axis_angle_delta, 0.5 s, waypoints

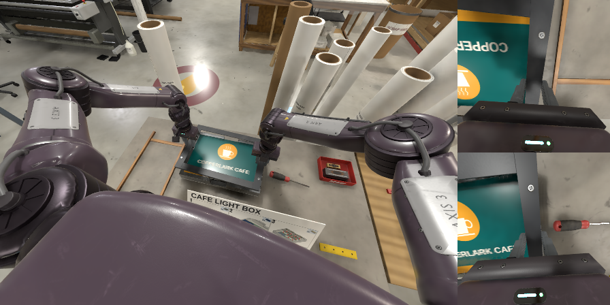R 512 23 976, 0 0 -100, 10 -99 0, 32. L 474 397 977, 0 0 -100, -11 99 0, 32. Base. Head 23 57. Camera 122 31 1621, 49 21 -84, 39 -92 0

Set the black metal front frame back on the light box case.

right position: 0.0 -0.6 -1.0; rotation: 0.04 -0.09 0.99 2.5; gripper: 0.0
left position: -1.8 -0.8 -1.0; rotation: -0.03 0.05 1.00 2.8; gripper: 0.0
base: 0.0 0.0 0.0
